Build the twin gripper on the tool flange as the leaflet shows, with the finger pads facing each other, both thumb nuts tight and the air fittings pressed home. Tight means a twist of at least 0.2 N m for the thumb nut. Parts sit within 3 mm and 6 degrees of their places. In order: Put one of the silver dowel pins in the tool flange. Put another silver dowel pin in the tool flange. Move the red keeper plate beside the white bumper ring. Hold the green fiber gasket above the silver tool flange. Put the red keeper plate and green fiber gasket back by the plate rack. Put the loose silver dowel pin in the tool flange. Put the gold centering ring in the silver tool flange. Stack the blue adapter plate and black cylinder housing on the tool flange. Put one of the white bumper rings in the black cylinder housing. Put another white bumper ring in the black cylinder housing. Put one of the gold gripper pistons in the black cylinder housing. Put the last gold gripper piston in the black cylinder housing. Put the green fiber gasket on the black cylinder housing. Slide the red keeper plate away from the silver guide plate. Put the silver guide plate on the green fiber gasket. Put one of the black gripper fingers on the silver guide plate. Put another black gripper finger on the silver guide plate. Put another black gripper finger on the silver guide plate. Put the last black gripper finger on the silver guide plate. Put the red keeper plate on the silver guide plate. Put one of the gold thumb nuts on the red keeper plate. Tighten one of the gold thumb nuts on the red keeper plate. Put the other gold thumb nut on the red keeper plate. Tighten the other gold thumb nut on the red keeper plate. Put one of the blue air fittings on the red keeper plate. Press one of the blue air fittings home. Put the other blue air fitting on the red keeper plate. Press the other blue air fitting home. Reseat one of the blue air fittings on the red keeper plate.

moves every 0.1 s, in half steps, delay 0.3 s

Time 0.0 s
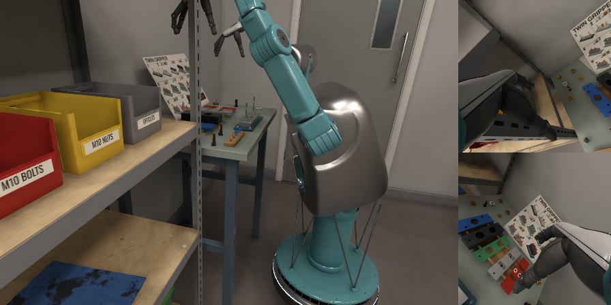C522 R504516593500600500400500508096t515488623i521606624m504606625e554522631 L476493498500600500600500492096t515512623i521394624m504394625e532503468

hold
B499495500
B496482500
B493467500
B491456500
B491454499
B492461500
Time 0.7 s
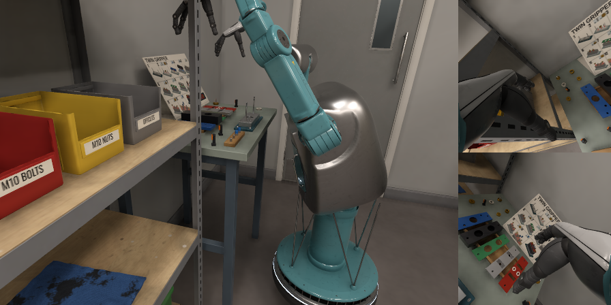C522 R505515598500600501400500508096t515488623i521606624m504606625e555522634 L478494502500600500600500492096t515512623i521394624m504394625e533503471

B495474500
hold
hold
hold
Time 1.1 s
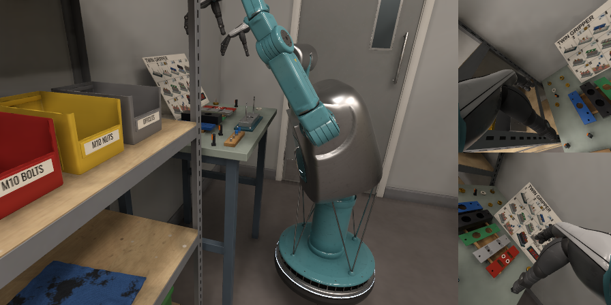C522 R510516617500600500400500508096t515488623i521606624m504606625e561522653 L483493522500600500600500492096t515512623i521394624m504394625e538503490

hold
hold
hold
hold
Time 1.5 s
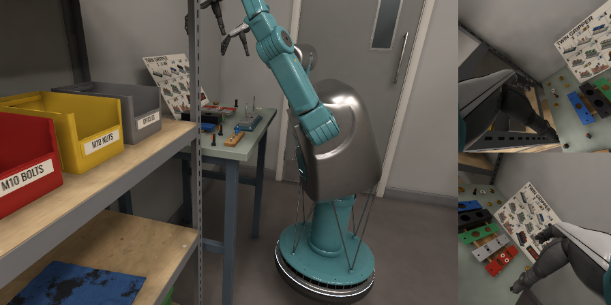C522 R510515617500600500400500508096t515488623i521606624m504606625e561522655 L483493522500600500600500492096t515512623i521394624m504394625e539503493

hold
R500502500 L500502500e494500492
Re504498503 Le490498483
Re504494505 Le489496477
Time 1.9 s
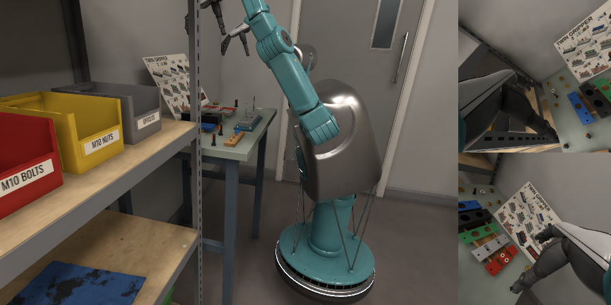C522 R510516618500600500400500508096t515488623i521606624m504606625e561522655 L483493522500600500600500492096t515512623i521394624m504394625e539503493

Re507492505 Le488494475
R498502501e508492507 L498502501e486494476
Re509490509 Le486492476
Re511488508 Le487492473
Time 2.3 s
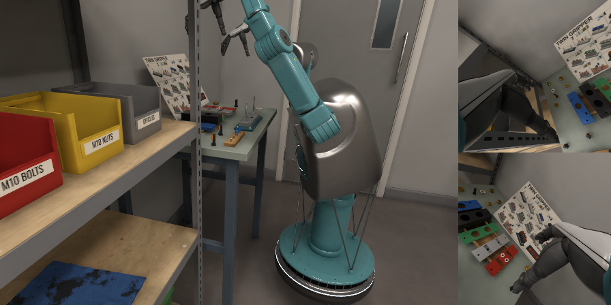C522 R510516618500600500400500508096t515488623i521606624m504606625e562521656 L483493522500600500600500492096t515512623i521394624m504394625e537503490

Re513486509 Le488490475
Re514486511 Le490488474
Re514484511 Le490488474
R500502500e517482512 Le492486475
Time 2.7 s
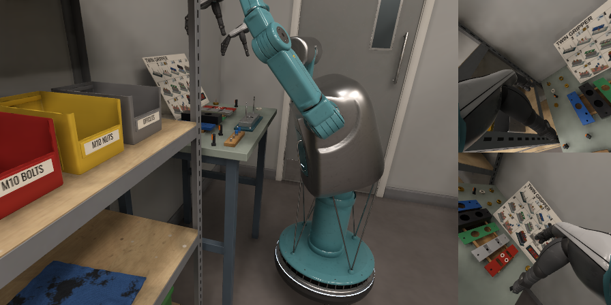C522 R510516618500600500400500508096t515488623i521606624m504606625e564519658 L483494522500600500600500492096t515512623i521394624m504394625e535501484

Re519480511 Le492486475
Re519478511 Le495486476
Re519478511 Le496484478
Re520476508 Le499484479
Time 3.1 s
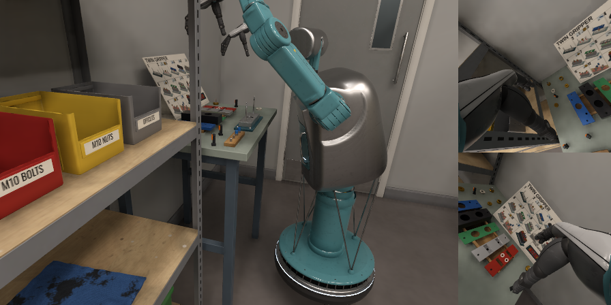C522 R510516618500600500400500508096t515488623i521606624m504606625e567515660 L483494522500600500600500492096t515512623i521394624m504394625e533499478

Re520478508 Le499484480
Re517478507 Le500484482
Re517478507 Le500484482
Re517476507 Le501484484
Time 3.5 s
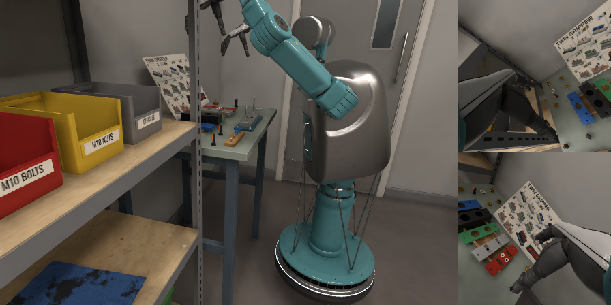C522 R510516618500600500400500508096t515488623i521606624m504606625e572510662 L483494523500600500600500492096t515512623i521394624m504394625e532495473

Re517476507 Le501482484
Re519474507 Le503482483
Re519472507 Le504480485
Re518472505 Le506480484
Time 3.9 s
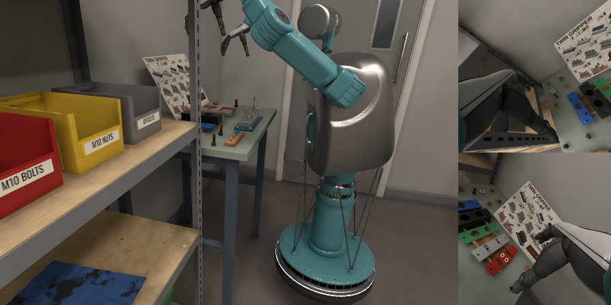C522 R510516618500600500400500508096t515488623i521606624m504606625e575505664 L483494522500600500600500492096t515512623i521394624m504394625e532491470

R500500500e515474504 Le505482487
Re515474504 Le506482488
Re512476503 Le506482488
Re512476503 Le504484489
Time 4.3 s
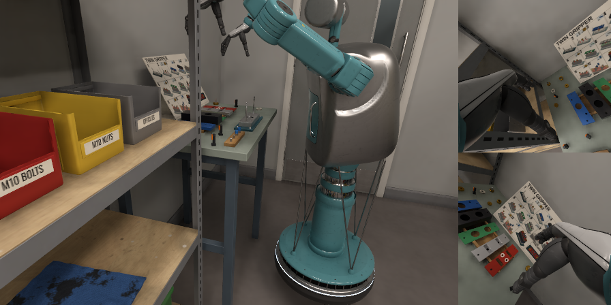C522 R510516618500600500400500508096t515488623i521606624m504606625e579499665 L483494522500600500600500492096t515512623i521394624m504394625e533487466

R500498500e512472503 L500498500e506482488
Re514470502 Le507478488
Re512472503 Le506480490
R502500499e510476502 Le505484491
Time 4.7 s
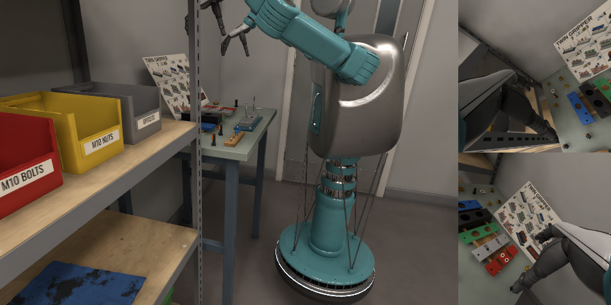C522 R510516618500600500400500508096t515488623i521606624m504606625e583492666 L483494523500600500600500492096t515512623i521394624m504394625e534482463

Re507480501 L500498500e504486494
hold
Re504488500 Le505490496
R498498501e504486500 Le505488496
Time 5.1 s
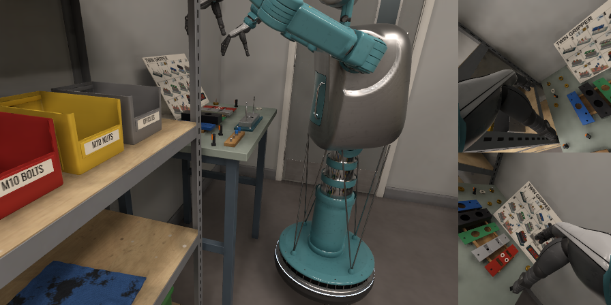C522 R510516618500600500400500508096t515488623i521606624m504606625e585488666 L483494522500600500600500492096t515512623i521394624m504394625e535479462

L503494501
Re503492501 Le502496499
R500500500
hold
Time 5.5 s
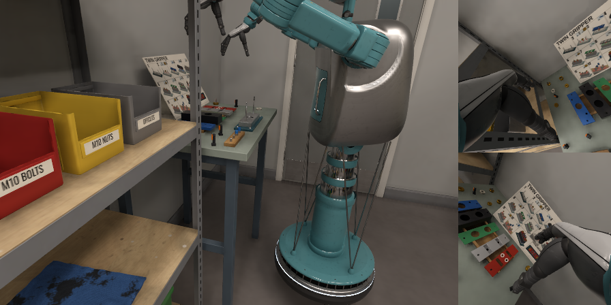C522 R510516618500600500400500508096t515488623i521606624m504606625e586485666 L483493522500600500600500492096t515512623i521394624m504394625e536477461

hold
hold
hold
Ri499500500m500493500
Ri497500500m500467494
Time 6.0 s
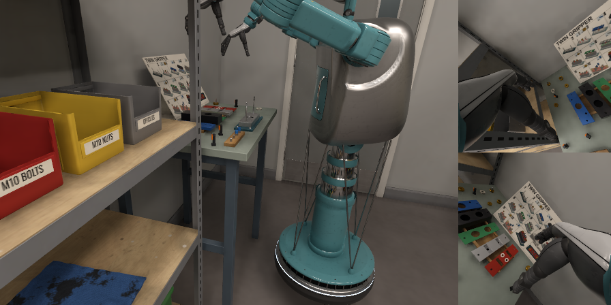C522 R510516618500600500400500508096t515488623i521606624m504606625e586484666 L483493523500600500600500492096t515512623i521394624m504394625e536477461

Ri495500500m501444473
Ri495500500m502448456 L500500500
Rm502470459
hold
Rm500497492
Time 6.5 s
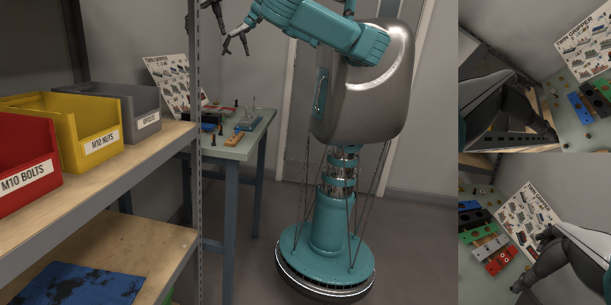C522 R510516618500600500400500508080t515488623i518605624m504562611e586484666 L483493523500600500600500492096t515512623i521394624m504394625e536476461

Rm500499495
Rm500500496
hold
hold
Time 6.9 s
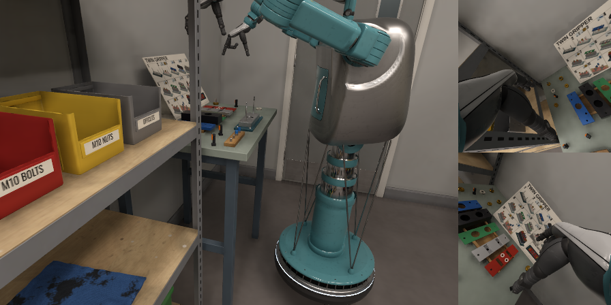C522 R510516618500600500400500508071t515488623i515605624m506543578e586484666 L483493523500600500600500492096t515512623i521394624m504394625e536476461

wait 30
R501506488t500504501i500491502 L514504487
R501512475t500509502i500485502 L530508470500502500500
R502518457500498500500t500511501i500484501 L548512452
R503524445t500513500i500488500 L563514441500504500500
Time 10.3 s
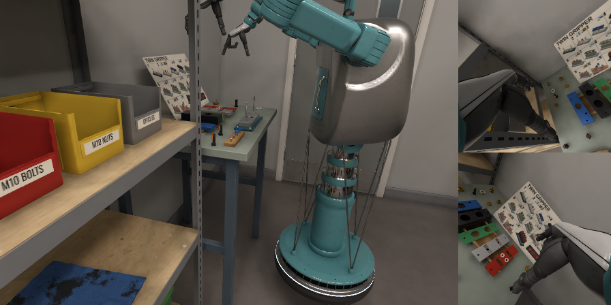C522 R510515618500600500400500508072t515488623i515605624m506544575e586484666 L483493522500600500600500492096t515512623i521394624m504394625e536476461

R503526441500496500500t500511500i500489500 L567518437
R502526444t500511500i500488500 L567518437499504498500
R502526444500498500500t500512500i500488500 L565518438
R502526444500498500500t500511500i500488500e466490474 L563518437501504497500e546514429
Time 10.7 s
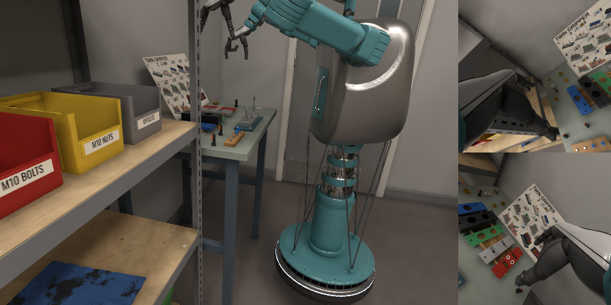C522 R511519609500600500400500507052t515499625i515588625m506544575e581483664 L493496513499600500600501490096t515512623i521394624m504394625e540480448

R502526444t500510500i500495500 L556524431501502497500
R502524444500498500500t500509500i500495500 L546530425
R502526444500496500500t500500499i500496499 L539536424499498498500
R502526444t501511498i502484496m500500498 L537538425499496498500
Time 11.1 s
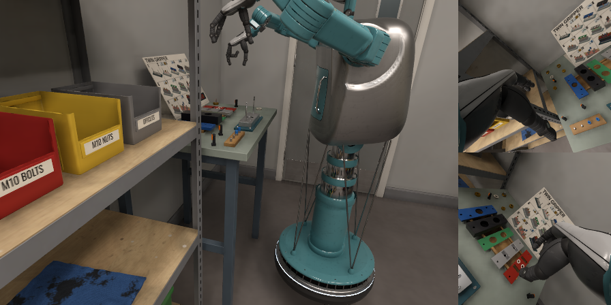C522 R511526595500600500400500505029t515514625i515573626m506544574e572482657 L509500498499600500599501488096t515512623i521394624m504394625e551485428

R501526442500498500500t500502500i500499500m501500500 L537538425
R501526442498498501500t500503501i499503501m500500501 L539536424499498498500
R504528443498496501500t500505499i499500500m500500501 L539536424500498500500
R504528445t499501500i499503500e464500457 L539538424500496500500
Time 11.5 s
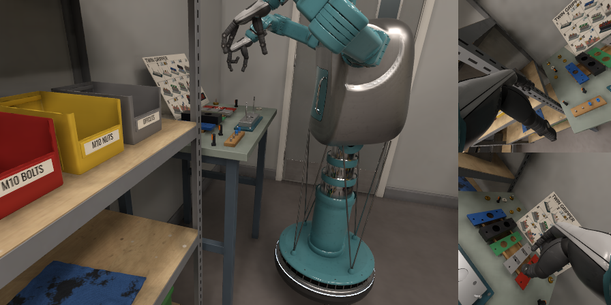C522 R512532583500600501400500503016t516522624i517563624m506544573e563482650 L518508481500600500599500489096t515512623i521394624m504394625e567492414

R504528443500498500500 L539538424
R503528441500498500500 L539538424499498498500
R502530444500498500500 L533546426e614520487
R500526445500496500500t500499500e469506450 L526552430
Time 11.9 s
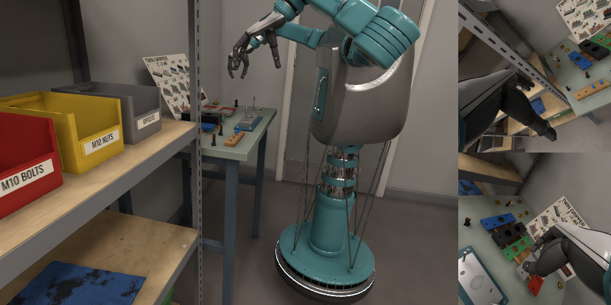C522 R512537572500600500400500501014t516526624i516565624m506544574e557482643 L525515467499600500600501491096t515512623i521394624m504394625e584496406

R500524445 L523558433e600514505
R501520446 L522560434
R503518456498498501500 L524562435
R503520470500498500500 L523564438500498500500
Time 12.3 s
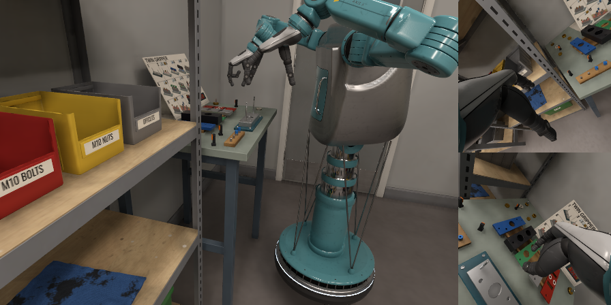C522 R513544558500600500400500499018t515524624i515569625m506544574e548484629 L533527449500600500600500492096t515512623i521394624m504394625e614501404

R498510483 L516550450
L513536463e531508509
Re499506503 L508518480
L502506495e504500503
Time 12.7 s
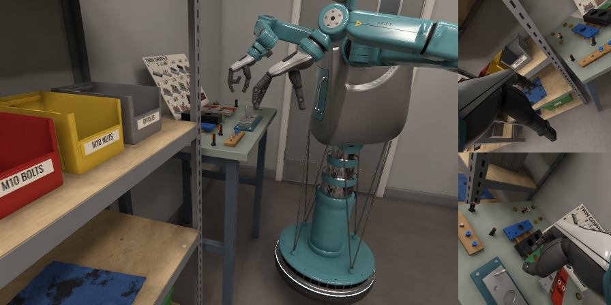C522 R513548549500600500400500498018t515523624i515569625m506544574e545485622 L538540435500600500600500492096t515512623i521394624m504394625e630500407

hold
hold
R502504486500498500500t500502500i500499500
R499508470500494500500t500505500i500497500
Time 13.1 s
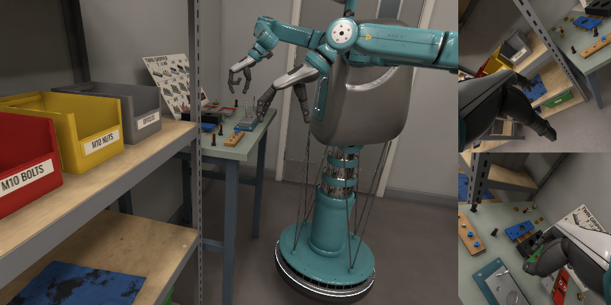C522 R513548549500600500400500498018t515523624i515569625m506544574e544486622 L539544431500600500600500492096t515512623i521394624m504394625e632502408

R494514452500492500500
R493518439500490500500t500504500i500497500
R494520432500488500500t500499500i500501500
R494522432498488501500t501507498i501493498m500500499e490514443
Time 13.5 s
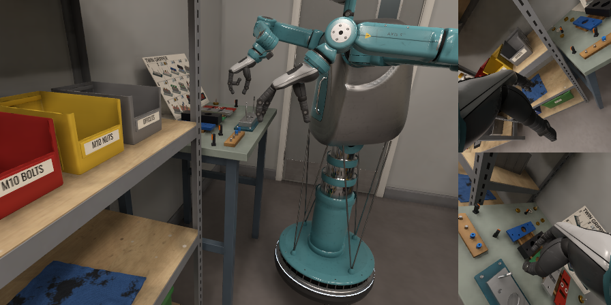C522 R513548546500600500400500496016t515525624i515569625m506544574e544487619 L539544432500600500600500493096t515512623i521394624m504394625e632501408

R493526435498488501500t500501500i500499500m500500501 Le500500500
R495532438500488500500t500505499i500496499m500500499
R496536440500486500500t501514496i502487496m500500497
R495532438499486503500t503525490i504476490
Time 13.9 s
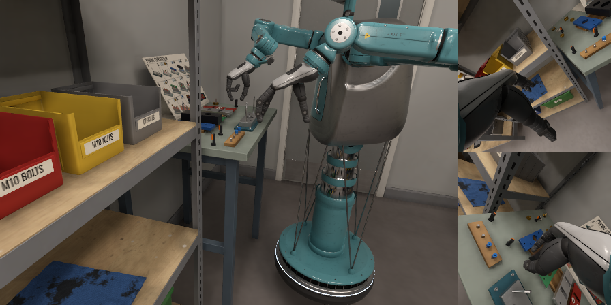C522 R512553532500600500401500488011t515528624i516566625m506544574e541490607 L539544432500600500600500493096t515512623i521394624m504394625e632500408

R499532438498486501500t500495502i499505502m500500501e501552455
R499534438498486501500t500498501i499503502m500500501e502570459
R495536443498488501500t499487504i497511504m500500503e507572459 L500500500
R495536449498490501500e510568462
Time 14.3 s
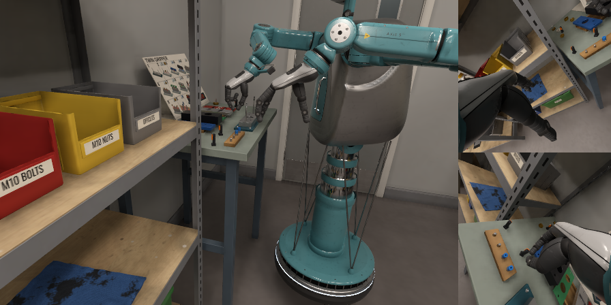C522 R510561517500600501403500477000t516543620i518552621m506544571e539500593 L539544432500600500600500493096t515512623i521394624m504394625e632500408

R498534463t499493502e513560472
R499536480e512554483
R500532491
R500522496e508528494
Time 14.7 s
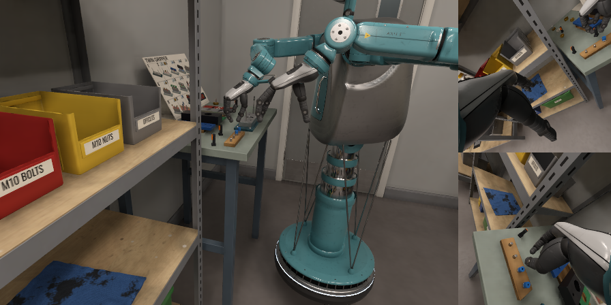C522 R510567506500600500405500469005t515532624i516562625m506543574e541511586 L539544432500600500600500493096t515512623i521394624m504394625e632500408

R499512498
hold
hold
R500500500
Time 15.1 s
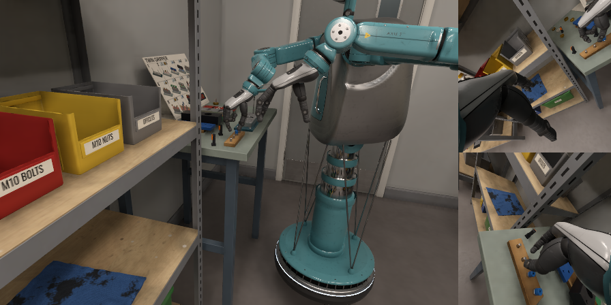C522 R510574502500600500405500469009t515529625i515564625m506544575e543520583 L539544432500600500600500493096t515512623i521394624m504394625e632500408

hold
R500506500
R500514500e506520499
R500518500
R500516500e506522499
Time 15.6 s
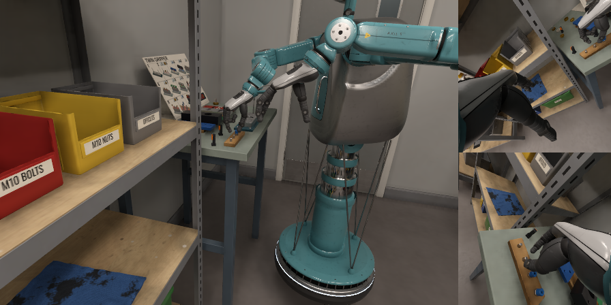C522 R510575502500600500405500469009t515529625i515564625m506544575e543521584 L539544432500600500600500493096t515512623i521394624m504394625e632500408

R500512500
R500510500
hold
hold
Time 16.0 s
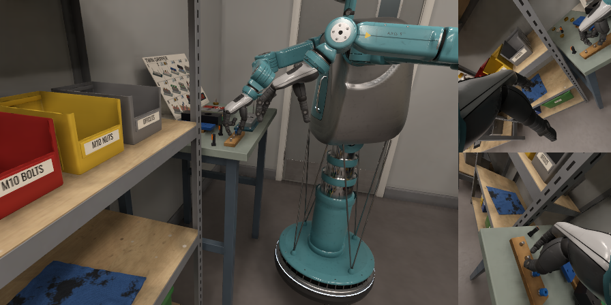C522 R510578502500600500405500469009t515529625i515564625m506544575e545525583 L539544432500600500600500493096t515512623i521394624m504394625e632500408

hold
Rt500506500i500496500
hold
Rt500506500i500496500
Rt500505500i500495500
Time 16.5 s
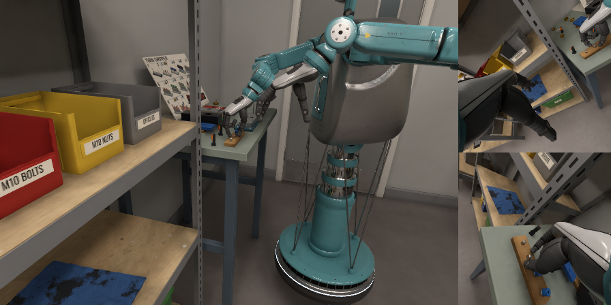C522 R510579502500600500405500469009t515530625i515564625m506544575e545526583 L539544432500600500600500493096t515512623i521394624m504394625e632500408

Rt500505500
Rt500505500i501495500
Rt500501500i500499500
Rt501504498i501495498m500500499
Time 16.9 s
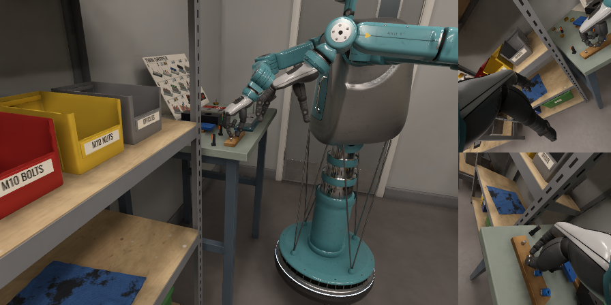C522 R510579502500600500405500469000t515537625i516558626m506544575e545526583 L539544432500600500600500493096t515512623i521394624m504394625e632500408

Rt501508497i501491497m500500497
Rt501511496i502489496
Rm500500497
Rt501511496m500500497
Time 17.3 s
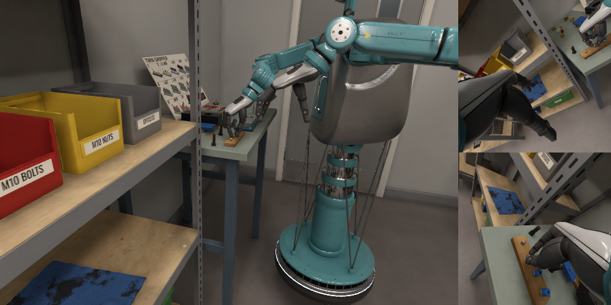C522 R510579502500600500405500469000t515538625i516557626m506544574e545526583 L539544432500600500600500493096t515512623i521394624m504394625e632500408

Rm500500497
Rm500500497
Rm500500497
R500498500
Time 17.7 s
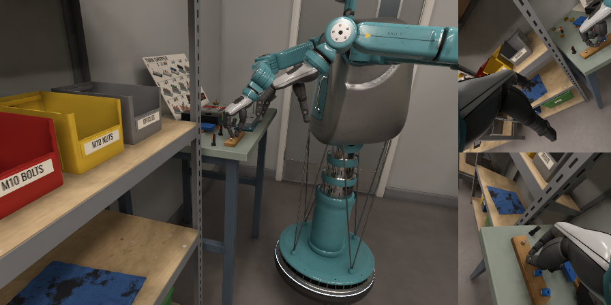C522 R510579502500600500405500469000t515539624i516556625m506544571e545526583 L539544432500600500600500493096t515512623i521394624m504394625e632500408

R500494500m500500497
R500490500
R498490501t500503499i500498499m500500497
R500488500t500501500i500499500m500501498
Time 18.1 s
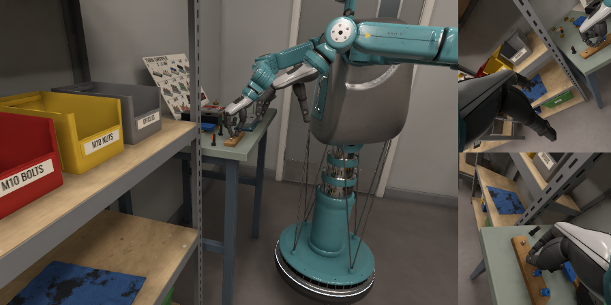C522 R510578502500600500405500468000t516543623i517552624m506544567e545525583 L539544432500600500600500493096t515512623i521394624m504394625e632500408

R500488500t499500502i499500502m500500509
R501484502500502500500
R502474504500506500500i500497500
R505464506500510500500t501504499i501494498
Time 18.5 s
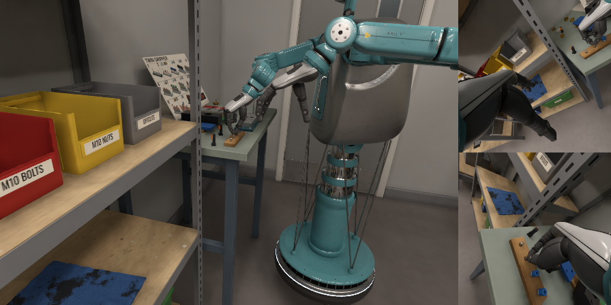C522 R510576502500600500405500468000t516542623i517553624m507544564e544525583 L539544432500600500600500493096t515512623i521394624m504394625e632500408

R506458508502514499500t501507497i501492497m500500499
R505466506502512499500t501506498i501496499m500500497
R504484503t500503499i500501500m500500498
Rm500500501
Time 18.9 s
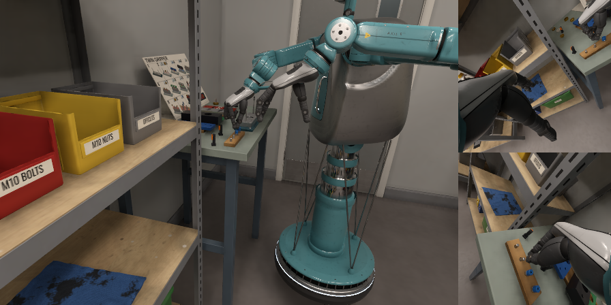C522 R510570504500600500403500474000t515541625i517550625m506544574e544522584 L539544432500600500600500493096t515512623i521394624m504394625e632500408

Rt500505499i500498500
Rt501503499i500501500
Rt501506499i500498500
Rt502514496i502488496m500500497
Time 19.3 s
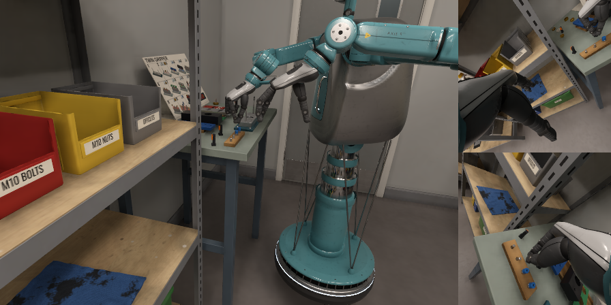C522 R511567504500600500403500478000t515540625i517550625m506544573e543521583 L539544432500600500600500493096t515512623i521394624m504394625e632500408

R499500498t501513496
Rt501508497i501492497m500500497
Rt501501499i500501500m500500497
Ri500501500m500499500
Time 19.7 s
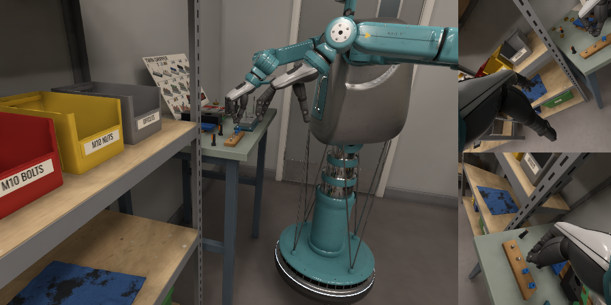C522 R511567504500600500403500478000t515542625i517551625m507544572e543520583 L539544432500600500600500493096t515512623i521394624m504394625e632500408

Rm500500502
Rm500500504
hold
Rm500500502
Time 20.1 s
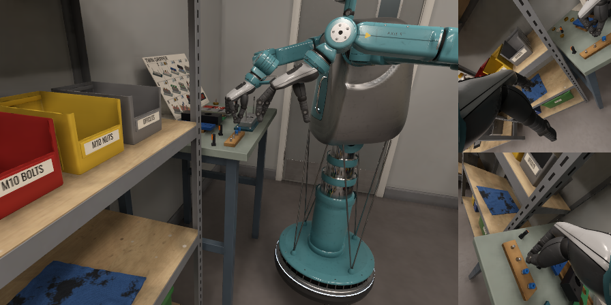C522 R511567504500600500403500478000t515539625i517550625m507543570e543520583 L539544432500600500600500493096t515512623i521394624m504394625e632500408

hold
Rm500500501
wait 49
R497510499
R496520495t500499500i499506501
R495524494t500493499i498512501
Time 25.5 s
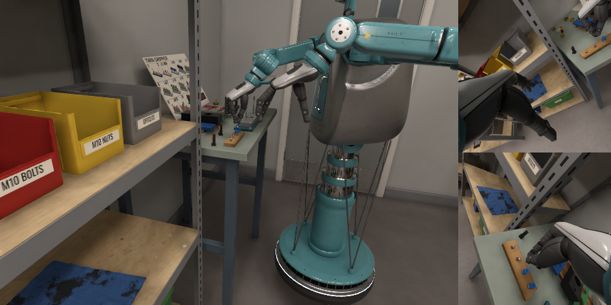C522 R511567504500600500403500478000t515539625i517550625m506544574e543520583 L539544432500600500600500493096t515512623i521394624m504394625e632500408

R494524496t501490499i498514501
R495524498i498514500
R497522499i499506499
R500520500t500498500
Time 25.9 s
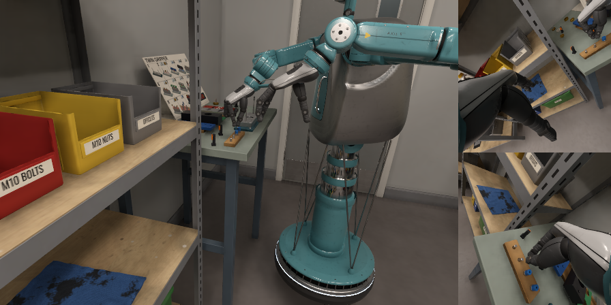C522 R510570503500600500403500478000t514538625i516553626m506544574e544522582 L539544432500600500600500493096t515512623i521394624m504394625e632500408

R500518500
R500518500
R500518500
R500514500
